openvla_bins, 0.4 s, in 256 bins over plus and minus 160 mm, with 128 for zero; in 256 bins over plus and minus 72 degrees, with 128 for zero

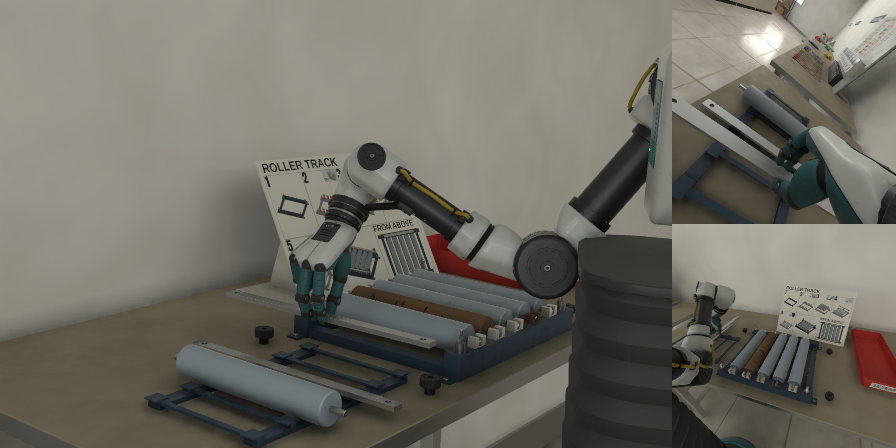R -18 134 1549, -4 98 19, -61 13 -78, 14, tips 14 32 124, 24 61 125, 5 61 125, -10 43 56, -22 42 51. Base. Camera 532, 5 -98 -19

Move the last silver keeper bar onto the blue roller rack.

125 160 130 128 127 129 0 128 128 128 128 128 128 128 128 128 128 128 128 128 128 128 128 128 128
